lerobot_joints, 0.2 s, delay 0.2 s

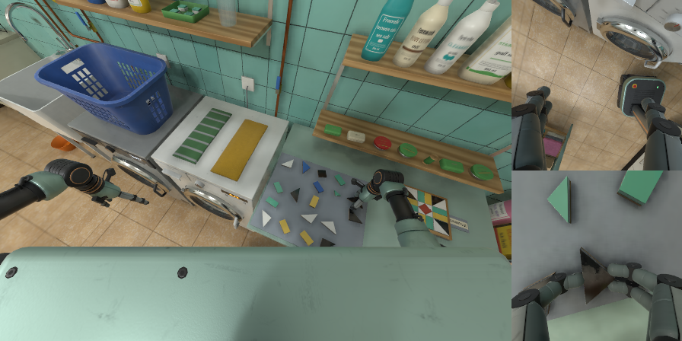R joints 2 33 72 34 -77 31, 403 -483 8, 0 0 -100, 75 -66 0, 29, tips 0 -24 129, 12 21 130, -12 22 130. L joints -30 80 103 73 -64 104, 346 511 157, 0 0 -100, 0 -100 0, 126, tips 0 75 145, 12 -74 147, -12 -74 147. Torso joints 856. Base. Camera 119 1 801, 50 0 -87, 0 -100 0
{"right_j1.pos": 1.7, "right_j2.pos": 33.5, "right_j3.pos": 72.2, "right_j4.pos": 34.4, "right_j5.pos": -76.9, "right_j6.pos": 31.3, "right_grip.pos": 23, "right_thumb_x.pos": 0.0, "right_thumb_y.pos": -24.1, "right_thumb_z.pos": 128.9, "right_index_x.pos": 11.5, "right_index_y.pos": 21.5, "right_index_z.pos": 130.0, "right_middle_x.pos": -11.5, "right_middle_y.pos": 21.7, "right_middle_z.pos": 130.0, "left_j1.pos": -29.5, "left_j2.pos": 79.6, "left_j3.pos": 103.1, "left_j4.pos": 72.9, "left_j5.pos": -63.6, "left_j6.pos": 104.3, "left_grip.pos": 100, "left_thumb_x.pos": 0.0, "left_thumb_y.pos": 75.1, "left_thumb_z.pos": 145.4, "left_index_x.pos": 11.5, "left_index_y.pos": -74.1, "left_index_z.pos": 146.5, "left_middle_x.pos": -11.5, "left_middle_y.pos": -74.1, "left_middle_z.pos": 146.5, "t1.pos": 855.9, "forward.pos": 0.0, "left.pos": 0.0, "turn_left.pos": 0.0}

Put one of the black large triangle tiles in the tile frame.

{"right_j1.pos": 0.4, "right_j2.pos": 35.4, "right_j3.pos": 76.0, "right_j4.pos": 36.1, "right_j5.pos": -79.0, "right_j6.pos": 32.4, "right_grip.pos": 11, "right_thumb_x.pos": 0.0, "right_thumb_y.pos": -21.4, "right_thumb_z.pos": 128.1, "right_index_x.pos": 11.5, "right_index_y.pos": 19.0, "right_index_z.pos": 129.2, "right_middle_x.pos": -11.5, "right_middle_y.pos": 19.1, "right_middle_z.pos": 129.3, "left_j1.pos": -29.5, "left_j2.pos": 79.6, "left_j3.pos": 103.1, "left_j4.pos": 72.9, "left_j5.pos": -63.6, "left_j6.pos": 104.3, "left_grip.pos": 100, "left_thumb_x.pos": 0.0, "left_thumb_y.pos": 75.2, "left_thumb_z.pos": 145.4, "left_index_x.pos": 11.5, "left_index_y.pos": -74.1, "left_index_z.pos": 146.5, "left_middle_x.pos": -11.5, "left_middle_y.pos": -74.1, "left_middle_z.pos": 146.5, "t1.pos": 856.0, "forward.pos": -0.1, "left.pos": 0.0, "turn_left.pos": 0.0}
